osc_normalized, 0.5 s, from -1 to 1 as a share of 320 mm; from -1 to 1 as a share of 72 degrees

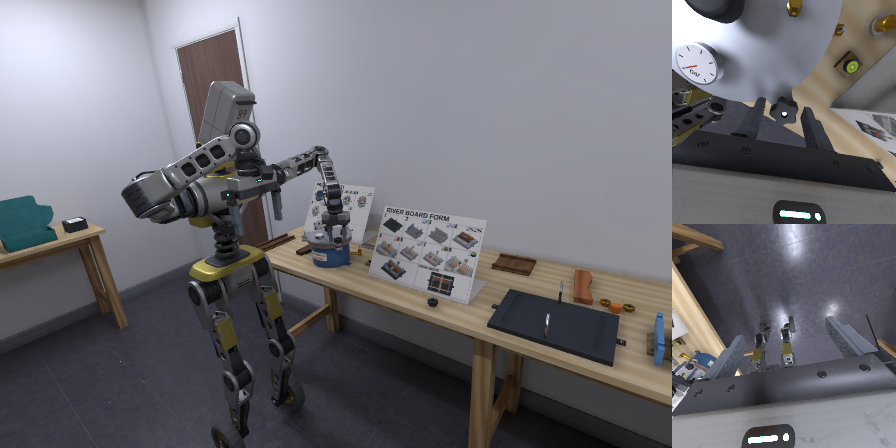R 499 -199 437, 0 0 -100, 0 -100 0, 110. L 258 358 146, 0 0 -100, 92 38 0, 50. Base. Camera 1178 -689 699, -62 71 -33, 77 64 -9

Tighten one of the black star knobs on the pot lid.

[0.000, 0.000, 0.000, 0.000, 0.000, 0.000, -1.00, 0.000, 0.000, 0.000, -0.001, 0.001, 0.783, 0.08, 0.000, 0.000, 0.000]
